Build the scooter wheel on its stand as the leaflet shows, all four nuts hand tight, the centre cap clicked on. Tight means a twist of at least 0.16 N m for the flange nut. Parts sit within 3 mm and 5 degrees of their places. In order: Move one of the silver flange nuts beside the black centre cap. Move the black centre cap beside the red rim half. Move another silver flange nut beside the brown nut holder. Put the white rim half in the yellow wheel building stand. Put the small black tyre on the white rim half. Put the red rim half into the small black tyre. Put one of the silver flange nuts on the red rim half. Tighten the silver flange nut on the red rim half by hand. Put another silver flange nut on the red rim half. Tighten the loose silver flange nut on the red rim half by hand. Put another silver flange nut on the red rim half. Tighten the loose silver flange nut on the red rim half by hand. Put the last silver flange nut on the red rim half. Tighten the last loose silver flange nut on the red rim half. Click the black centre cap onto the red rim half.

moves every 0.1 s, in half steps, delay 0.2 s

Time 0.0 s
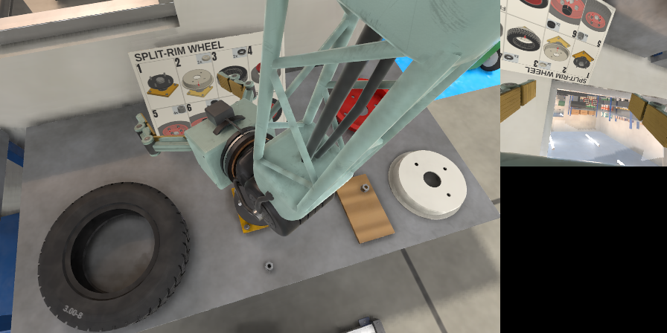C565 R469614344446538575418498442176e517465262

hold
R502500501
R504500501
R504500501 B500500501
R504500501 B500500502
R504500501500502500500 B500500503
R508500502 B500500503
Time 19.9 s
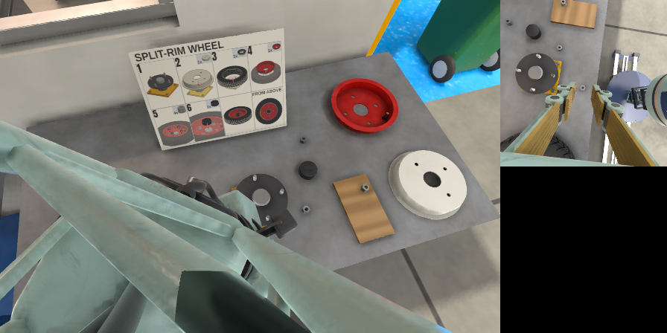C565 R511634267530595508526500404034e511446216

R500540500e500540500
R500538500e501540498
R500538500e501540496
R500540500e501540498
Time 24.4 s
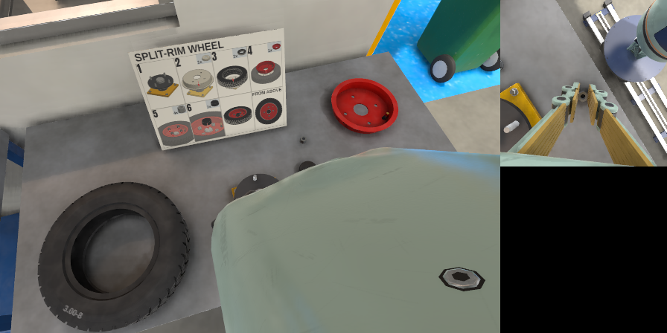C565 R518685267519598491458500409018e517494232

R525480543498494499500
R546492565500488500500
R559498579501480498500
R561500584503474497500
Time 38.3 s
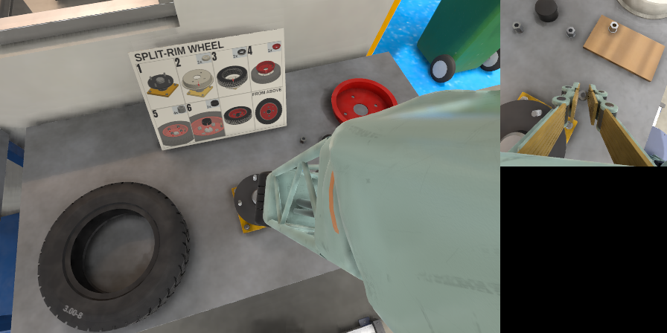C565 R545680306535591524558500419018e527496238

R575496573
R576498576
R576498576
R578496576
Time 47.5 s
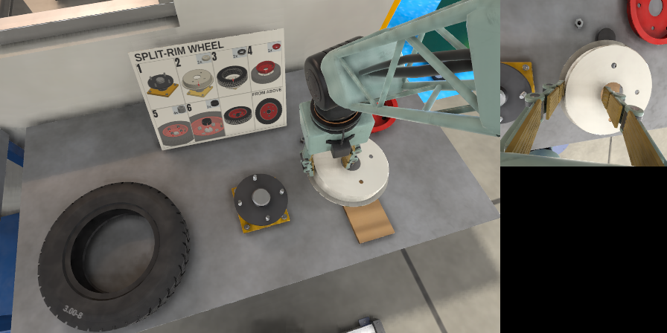C565 R553659327522597503597478512080e540495239

R481494501500500500500
hold
hold
hold
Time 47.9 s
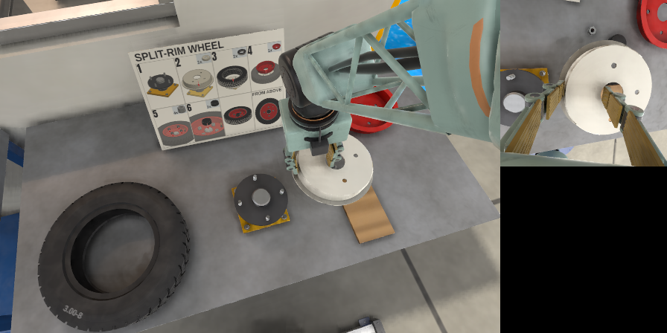C565 R544658328521598503597479511080e536496239

R478496490
R454496481
R433496473502500494500
R422496467
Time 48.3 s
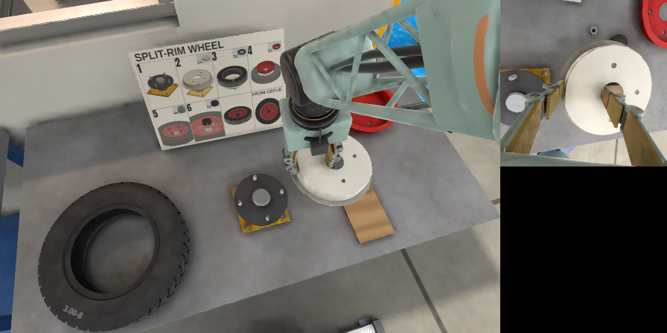C565 R543658328520598502597480510080e536495239

R419498464500498500500
R419498464
R419498464502498501500
R418496466
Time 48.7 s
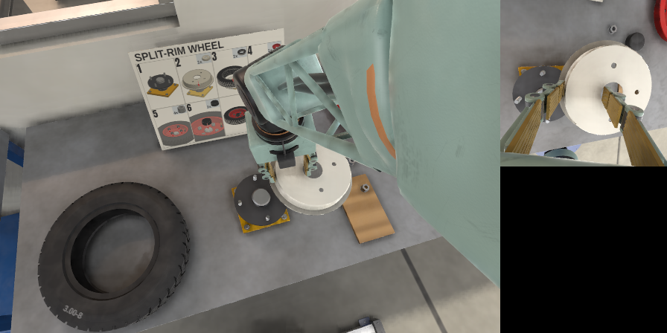C565 R527658321522597504597478510080e527494235

R418496466
R420500467500500500500
R428512469
R439524474500498500500
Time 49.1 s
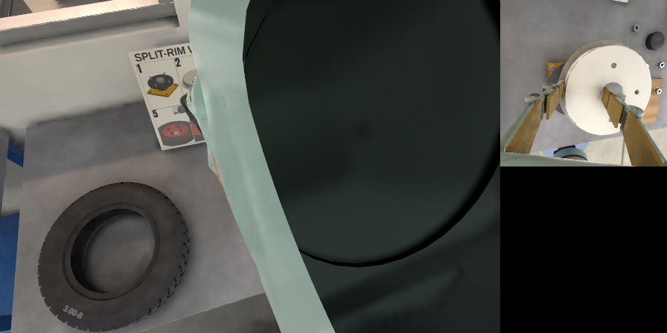C565 R509659314522597506597478511080e519493230

R463534485
R485536494
R496530499
R500520500500500500500
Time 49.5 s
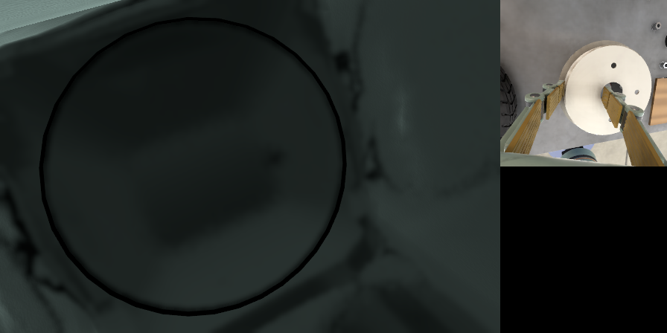C565 R496664309522597506597478511080e511495230

R501512498
R500510500
R500504500
hold
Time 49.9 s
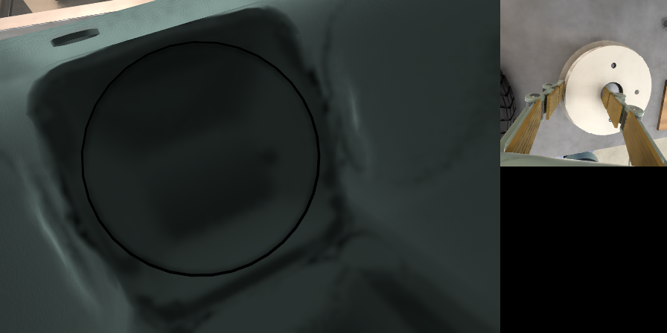C565 R496670308519598506597480511080e510497234

hold
R502500501500500500514
R504500499500500500507
R508500500
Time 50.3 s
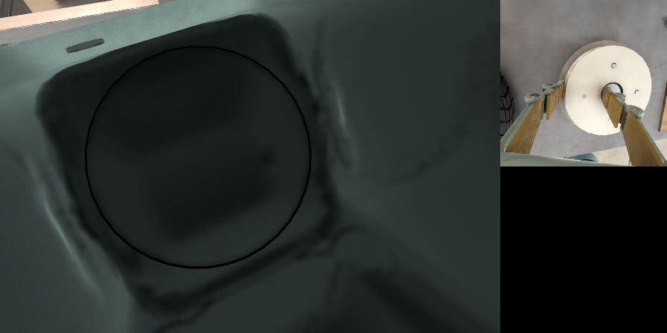C565 R495671309520598506597480511080e510497235

R508500500501500496512
R508500502
R506500502
hold
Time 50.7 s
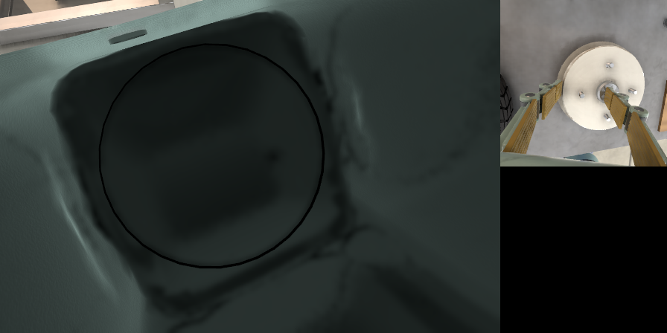C565 R497671309520598506597480511089e511497235

hold
R498500499
R496502499500500500504
R494500498
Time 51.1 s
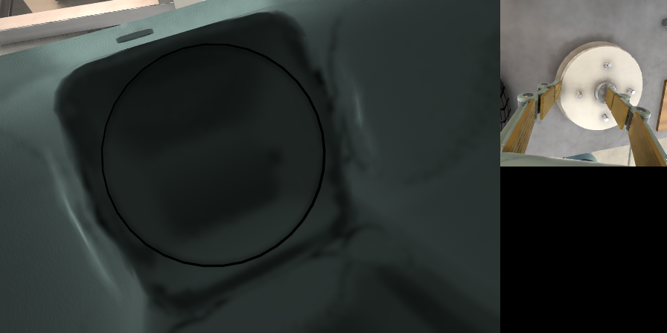C565 R498671309520598506597479511094e511497235

R494500498
hold
hold
R500500500
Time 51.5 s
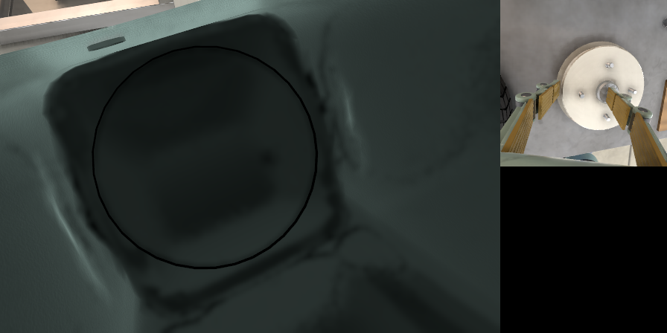C565 R496671309520598506597479511098e510497235

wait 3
R491474495500500500520
R478450490
R454446472500496500500
R433460458498490499500
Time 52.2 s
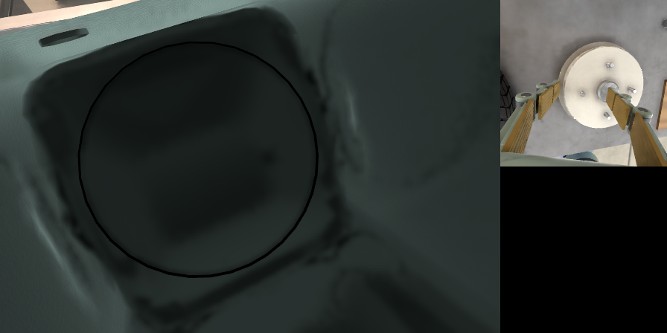C565 R495667308520598506597479511098e510496233

R417472447498484499500
R412480444498480501500
R410490443498476501500
R411494441496474501500
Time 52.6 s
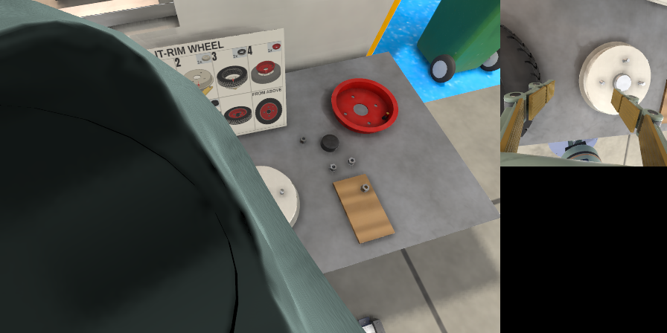C565 R480659299520598508596479520118e507492223

R409498441496474501500
R410500443497476503500
R410502443497476503500
R409502441495476503500
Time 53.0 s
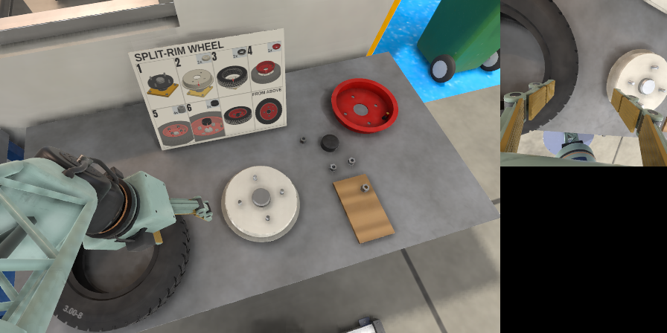C565 R460658286519597512590478538118e498491214

R407502440495476503500
R411500441497476503500
R410502443498476501500
R410502443496476501500
